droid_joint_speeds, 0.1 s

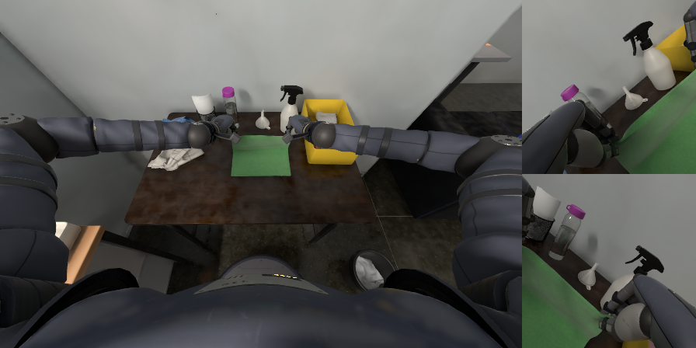R joints 76 43 -99 102 19 -44 82, 621 -111 800, 29 16 -94, 92 22 32, 0, tips 15 39 125, 21 53 126, 3 49 126, -13 47 121, -28 49 109. L joints 85 41 -111 102 16 -42 93, 622 111 799, 29 -16 -94, -92 21 -32, 0, tips 14 -39 125, 22 -54 127, 3 -52 127, -13 -47 122, -28 -49 109. Torso joints 603. Base. Head 0 57. Camera 120 0 1300, 54 0 -84, 0 -100 0

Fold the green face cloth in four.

[-0.37, 0.20, 0.12, 0.39, -0.81, -0.19, 0.40, 1.00, 0.000, 0.000, 0.000, 0.000, 0.000, 0.000, 0.000, 0.000, 0.000, 0.000, 0.000, 0.000, 0.000, 0.000, 0.000, -0.36, 0.22, 0.14, 0.39, -0.80, -0.29, 0.35, 1.00, 0.000, 0.000, 0.000, 0.000, 0.000, 0.000, 0.000, 0.000, 0.000, 0.000, 0.000, 0.000, 0.000, 0.000, 0.000, -0.002, 0.000, 0.000, 0.00, 0.00, 0.00]
